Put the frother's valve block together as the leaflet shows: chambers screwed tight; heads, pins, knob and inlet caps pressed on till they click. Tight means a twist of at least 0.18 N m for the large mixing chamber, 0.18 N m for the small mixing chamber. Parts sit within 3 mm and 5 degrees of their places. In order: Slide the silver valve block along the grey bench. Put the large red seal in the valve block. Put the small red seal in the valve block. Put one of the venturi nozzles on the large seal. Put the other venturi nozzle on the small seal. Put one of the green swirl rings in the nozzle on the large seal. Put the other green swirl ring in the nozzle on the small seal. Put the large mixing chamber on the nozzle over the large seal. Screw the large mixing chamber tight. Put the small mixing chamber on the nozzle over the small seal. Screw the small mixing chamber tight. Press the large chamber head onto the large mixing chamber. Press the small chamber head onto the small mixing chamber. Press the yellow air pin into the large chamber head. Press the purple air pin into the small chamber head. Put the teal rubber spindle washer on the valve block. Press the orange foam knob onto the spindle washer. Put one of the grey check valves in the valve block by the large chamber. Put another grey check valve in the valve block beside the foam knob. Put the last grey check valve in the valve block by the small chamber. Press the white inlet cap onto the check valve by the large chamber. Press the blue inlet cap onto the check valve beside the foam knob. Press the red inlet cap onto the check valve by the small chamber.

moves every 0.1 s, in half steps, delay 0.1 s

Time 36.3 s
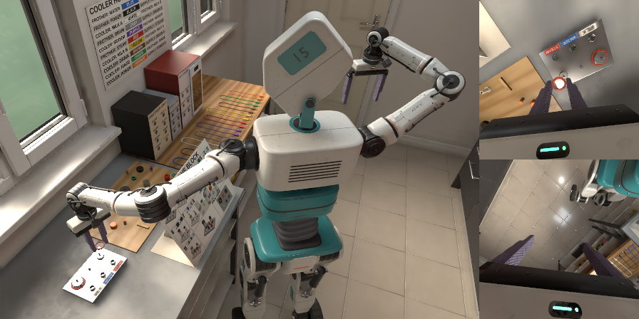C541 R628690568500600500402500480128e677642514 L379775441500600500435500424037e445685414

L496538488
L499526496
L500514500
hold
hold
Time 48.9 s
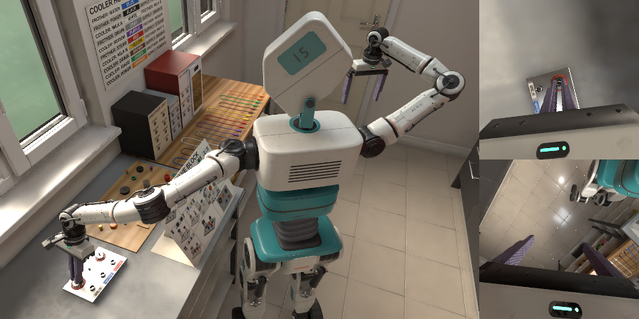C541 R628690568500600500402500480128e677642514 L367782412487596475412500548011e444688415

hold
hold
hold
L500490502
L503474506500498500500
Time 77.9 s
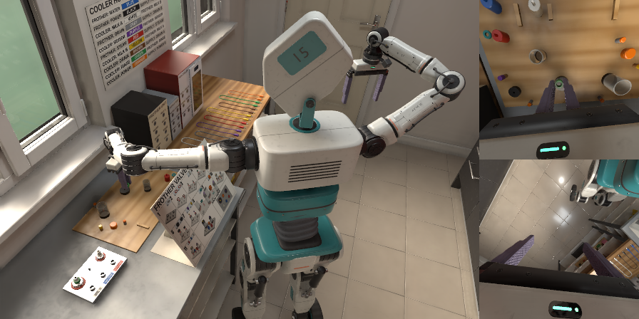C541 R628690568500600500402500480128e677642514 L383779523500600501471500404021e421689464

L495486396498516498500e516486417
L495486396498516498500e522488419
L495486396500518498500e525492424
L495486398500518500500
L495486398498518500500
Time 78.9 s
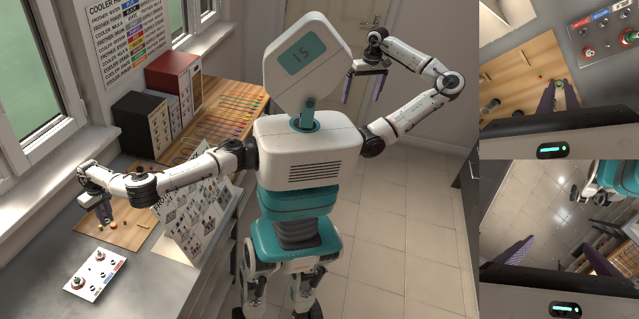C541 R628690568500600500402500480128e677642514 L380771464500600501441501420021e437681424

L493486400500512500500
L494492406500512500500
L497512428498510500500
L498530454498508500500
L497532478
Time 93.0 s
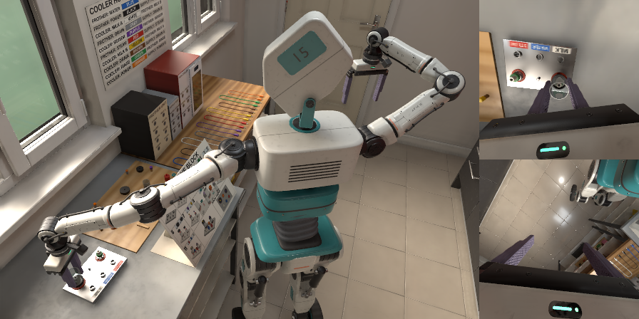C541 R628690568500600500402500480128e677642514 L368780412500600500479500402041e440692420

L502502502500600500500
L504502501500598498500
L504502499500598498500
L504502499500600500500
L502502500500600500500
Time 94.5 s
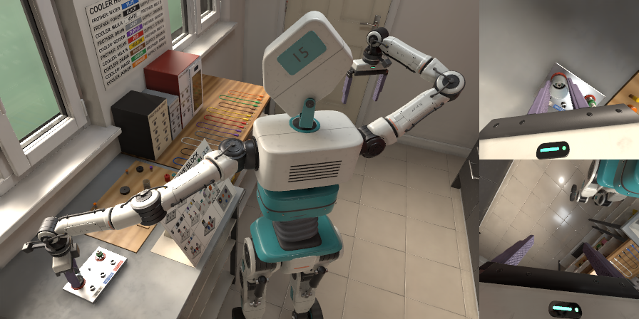C541 R628690568500600500402500480128e677642514 L367781412500600500465500594041e440695420

hold
L502500500500498500515
L502500500500498500509
hold
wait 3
L500500498500492500500
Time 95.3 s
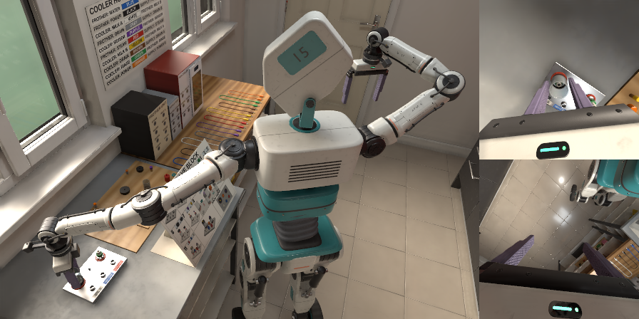C541 R628690568500600500402500480128e677642514 L368781412500600500465500594050e440695420

L500500498500454500500
L500500500500414500500
L500500500500398500500
L502500500500396500500
L502502500500396500500
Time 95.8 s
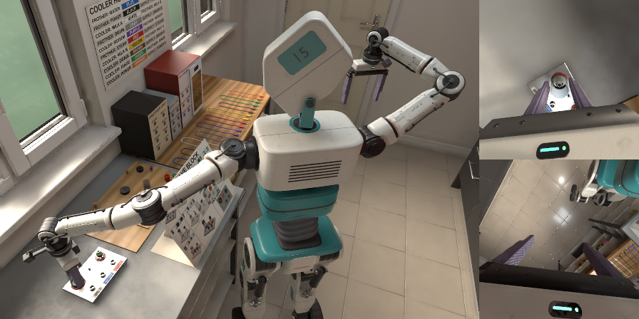C541 R628690568500600500402500480128e677642514 L368781412500600500421500562050e440695420

L500500500500394500500
L500500502500394498500e499494504
L500500502500396498500
L500500500500396500500
L500500500500394500500
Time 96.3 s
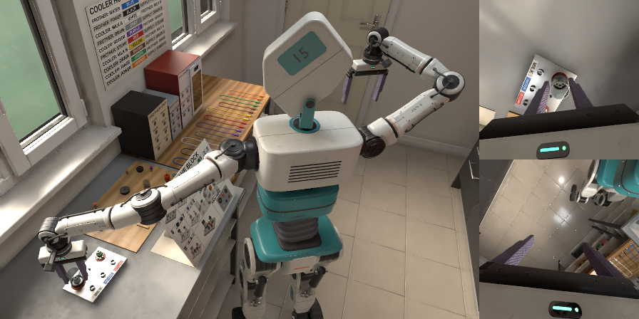C541 R628690568500600500402500480128e677642514 L368781412500600500406500466050e440694420

L500500500500394500500e498490502
L500500500500394500500
L500500502500396500500
L500500502500396500500
L500500500500394500500
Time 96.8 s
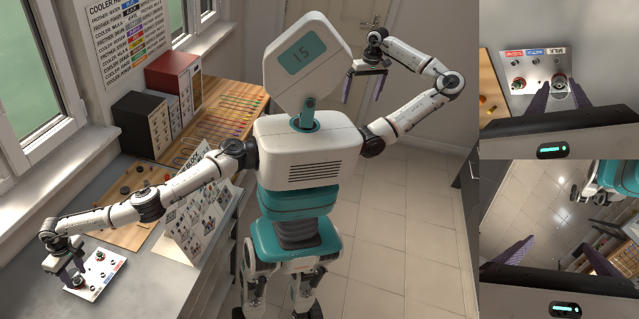C541 R628690568500600500402500480128e677642514 L368781412500600500480500402050e440692420

L500500500500394500500
L500500500500396500500
L500500502500396500500e493490505
L498500500500394500500
L500500500500394500500
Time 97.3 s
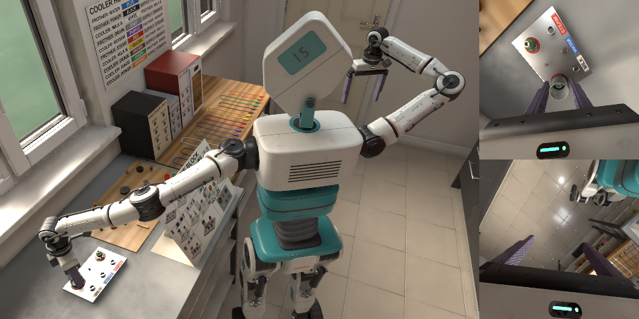C541 R628690568500600500402500480128e677642514 L368781412500600500573500431050e439691421

L500500500502396500500
L500500500500396500500
L500500500500394500500
L500500500500394500500e497488504
L500500498500396500500
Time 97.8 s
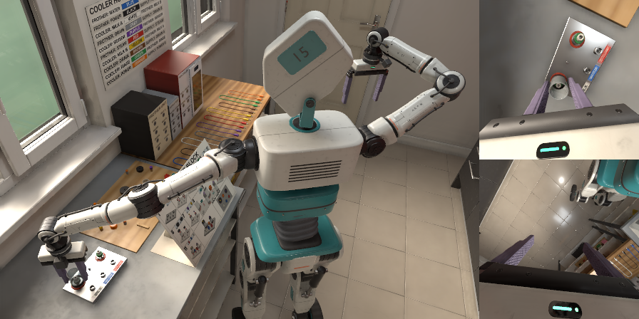C541 R628690568500600500402500480128e677642514 L368781412500600500597500526050e438690422

L498498500500396500500
L500500500500394500500
L500500498500402500500
L500500500500440500500
L500500500
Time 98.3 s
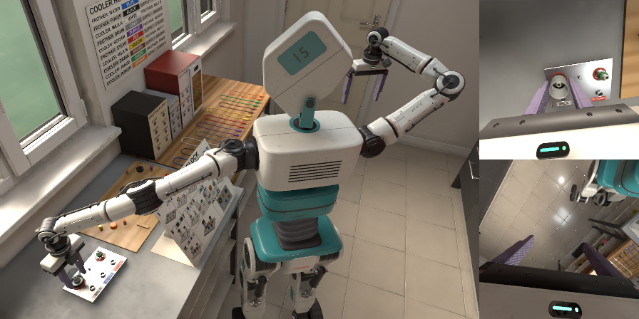C541 R628690568500600500402500480128e677642514 L368781412500600501531499595050e437688423

hold
L500500500498500500460
L500500500500500500460
L500500500500500500460
L500500500500500500460
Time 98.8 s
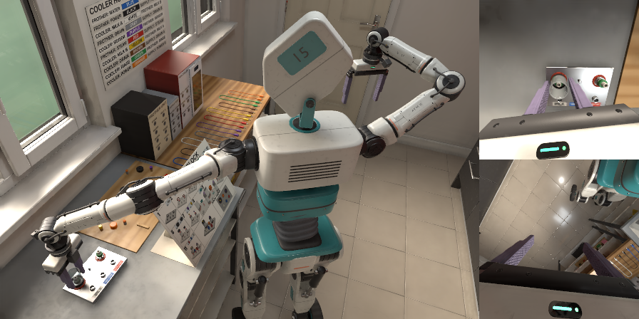C541 R628690568500600500402500480128e677642514 L368781412500600500522500597041e437688423

L500500500500508500500
L500500500500546500500
L500500500500586500500
L500500500500602500500
L500500502500604500500
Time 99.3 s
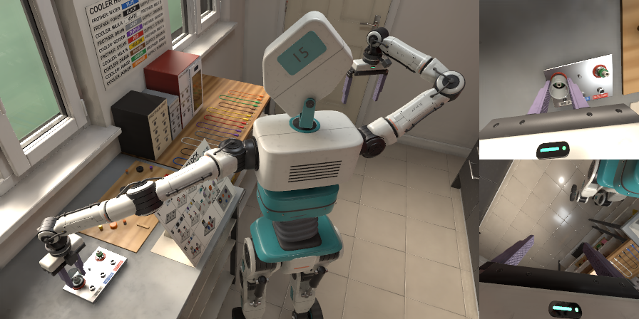C541 R628690568500600500402500480128e677642514 L368781412500600500554500584041e438688422

L500500502500604500500e502502498
L500500502502606500500
L500500502502606500500
L501500504500606500500
L502500504502606500500
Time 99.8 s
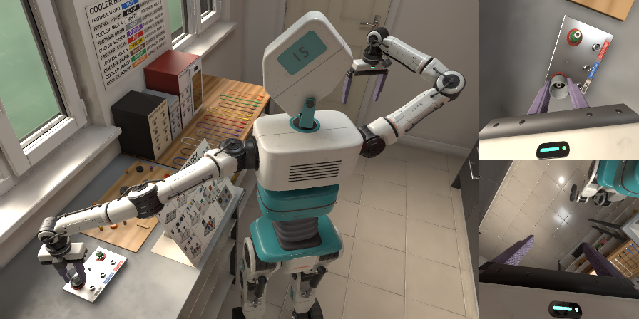C541 R628690568500600500402500480128e677642514 L368781412500600500600500498041e438690422

L502500504502604500500
L502500504502604500500
L502500504502606500500e498498500
L504500503502606500500
L504500503500604498500
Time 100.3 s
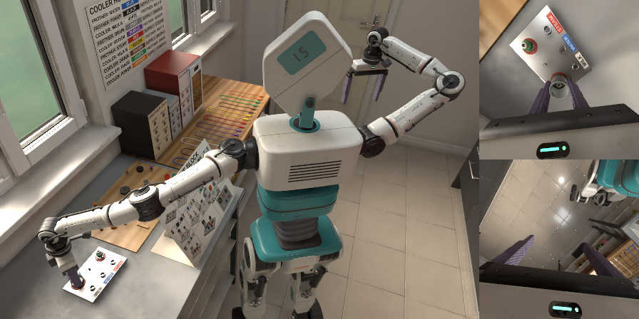C541 R628690568500600500402500480128e677642514 L367781412499600500551500414041e439691421

L504500503500604498500
L504500501500606498500
L504500501500606498500
L506500501500604498500
L506500499500604498500
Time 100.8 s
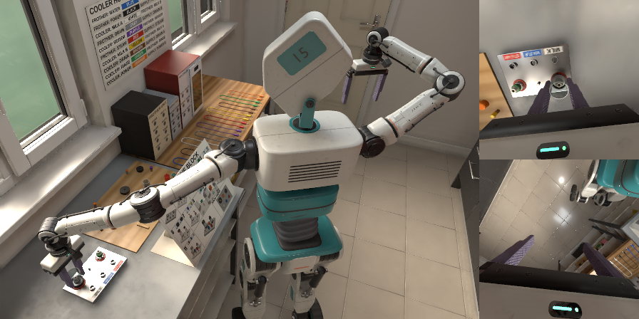C541 R628690568500600500402500480128e677642514 L367781412499600500454500411041e440693420

L504500499500606498500
L504500499500606498500
L504500499500606500500
L504500499500604500500e500498498
L504500498500604500500
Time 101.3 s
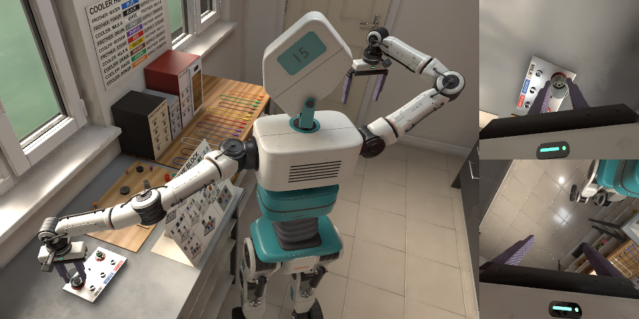C541 R628690568500600500402500480128e677642514 L367781412500600500400500493041e440695420

L502500498500606500500
L502500498500606500500
L502500498500604500500
L502500498500596500500
L500500498500560500500
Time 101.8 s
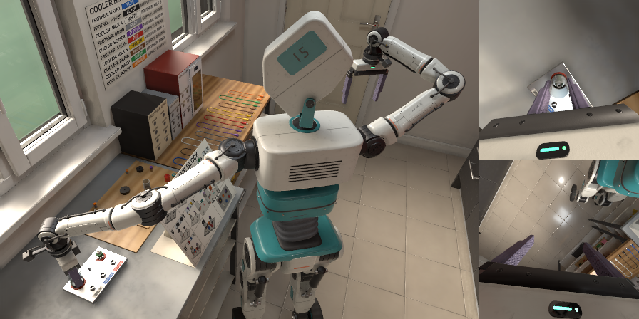C541 R628690568500600500402500480128e677642514 L368781412500600500442500581041e440696420

L500500498500520500500
hold
hold
L500500500500500500514
L500500500500500500509
hold
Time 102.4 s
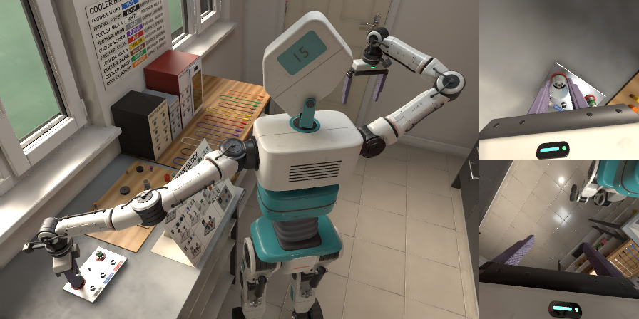C541 R628690568500600500402500480128e677642514 L368781412500600500465500594041e440696420

hold
L500500500
hold
L500500500500476500500
L500500500500432500500
L502500500500404500500e500490498
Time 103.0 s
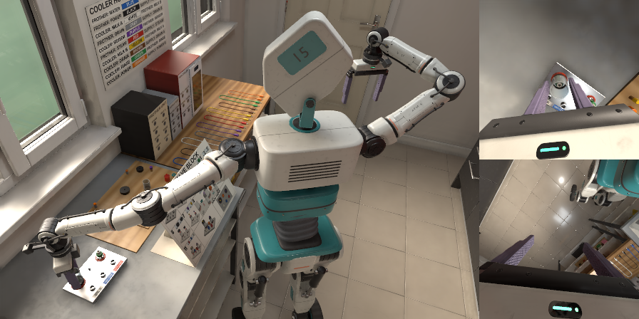C541 R628690568500600500402500480128e677642514 L368781412500600500458500591050e440696420

L502500500500396500500
L500498502500394500500
L500500502500394500500
L500500500500396500500
L502500498500396498500
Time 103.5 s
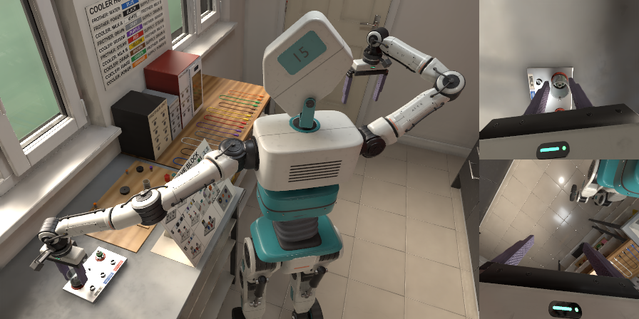C541 R628690568500600500402500480128e677642514 L368781412500600501401500516050e440695420

L500500500500394498500
L500500502500394500500e496490501
L500500502500396500500
L500500500500396500500
L500500500500394500500
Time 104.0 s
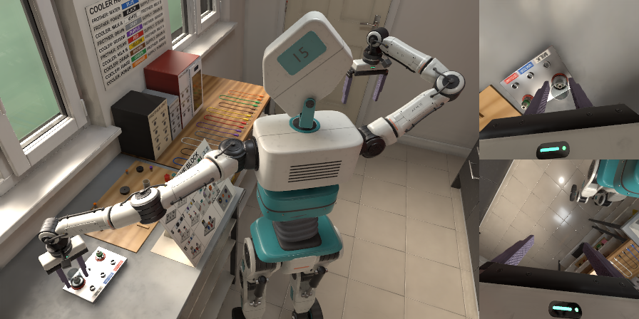C541 R628690568500600500402500480128e677642514 L368781412500600500435500424050e440693420

L500500500500394500500
L500500502500396500500
L500500502500396498500
L500500502500394498500
L498500500500394500500e497492504
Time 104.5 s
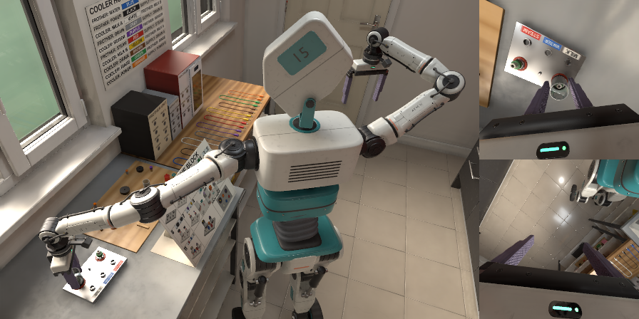C541 R628690568500600500402500480128e677642514 L368781412500600500530500405050e440692420

L500500500500396500500
L500498500500396500500
L500500500500394500500
L500500500500394500500
L498500500500396500500e497490504
